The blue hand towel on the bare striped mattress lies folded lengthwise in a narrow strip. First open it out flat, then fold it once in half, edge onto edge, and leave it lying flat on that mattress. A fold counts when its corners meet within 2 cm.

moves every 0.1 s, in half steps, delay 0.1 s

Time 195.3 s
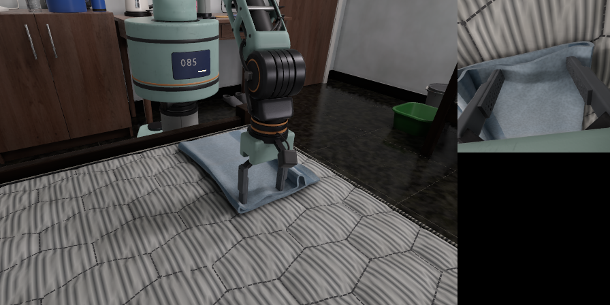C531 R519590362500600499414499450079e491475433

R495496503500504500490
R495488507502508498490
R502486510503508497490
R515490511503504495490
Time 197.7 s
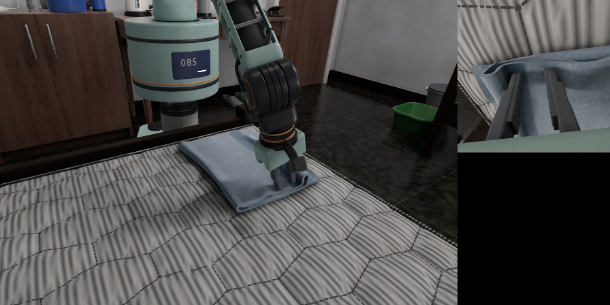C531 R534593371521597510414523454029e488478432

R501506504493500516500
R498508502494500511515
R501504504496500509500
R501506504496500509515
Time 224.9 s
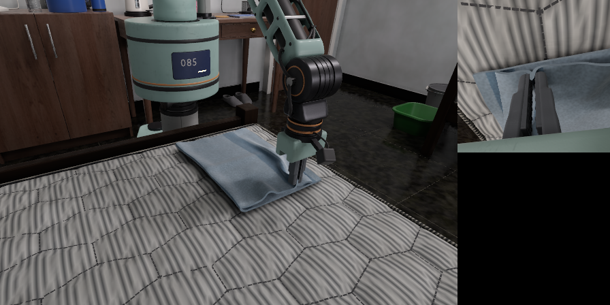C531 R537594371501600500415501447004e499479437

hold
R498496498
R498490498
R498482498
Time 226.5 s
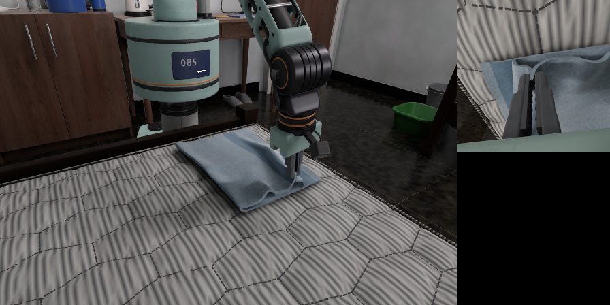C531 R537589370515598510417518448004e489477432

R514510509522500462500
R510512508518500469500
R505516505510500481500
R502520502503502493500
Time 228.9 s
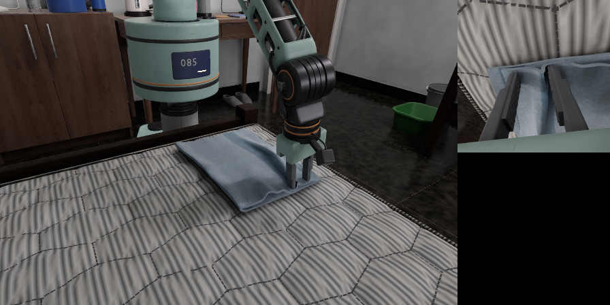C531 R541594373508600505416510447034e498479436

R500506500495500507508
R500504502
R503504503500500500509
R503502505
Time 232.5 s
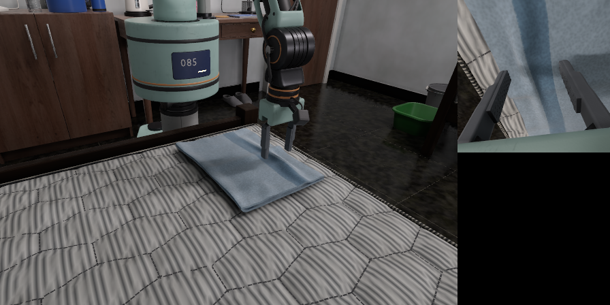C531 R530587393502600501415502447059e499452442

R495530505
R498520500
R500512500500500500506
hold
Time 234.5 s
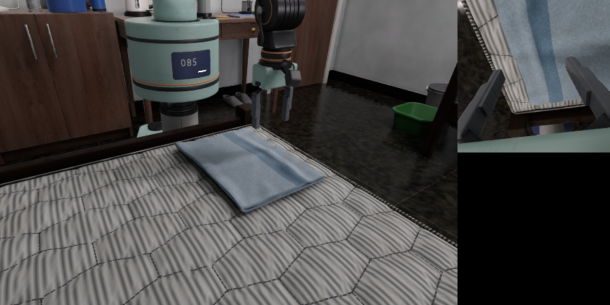C531 R525565406502600500415502447077e494425453

R474412557500500502503
R477428546500500502500
R485448534
R492472518500500502500
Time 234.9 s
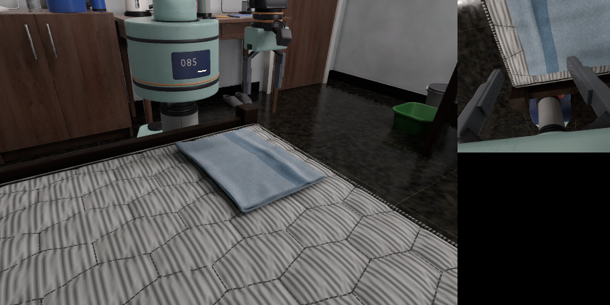C531 R521550415501600500415501447080e490412463

hold
hold
hold
hold
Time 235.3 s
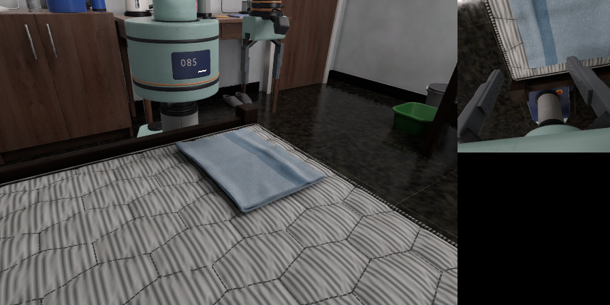C531 R520548417501600500415500447080e489411464

hold
hold
hold
hold
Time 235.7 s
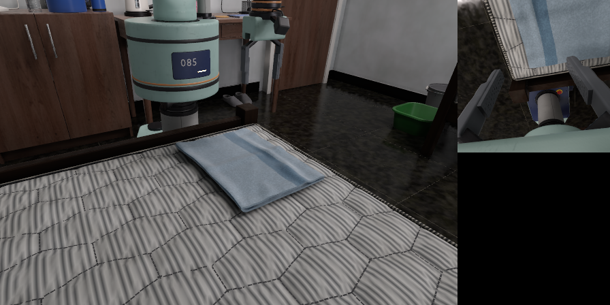C531 R520548417500600500415500447080e490411464

hold
hold
hold
hold
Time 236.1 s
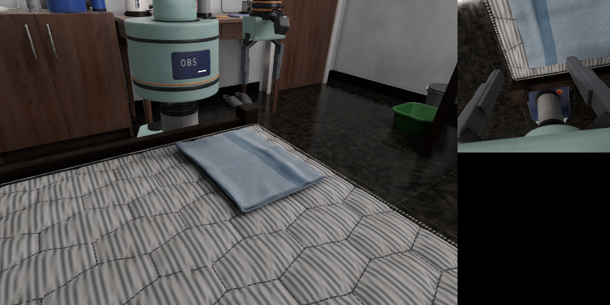C531 R520548417500600500415500447080e490411464

hold
hold
hold
hold
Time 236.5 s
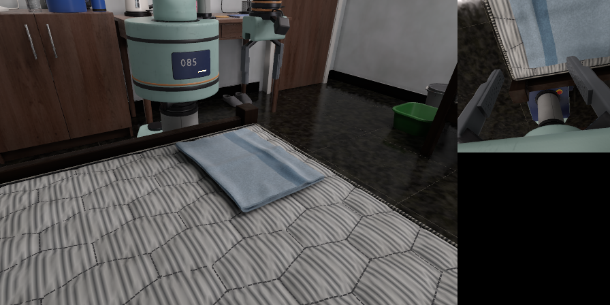C531 R520548417500600500415500447080e490411464

done
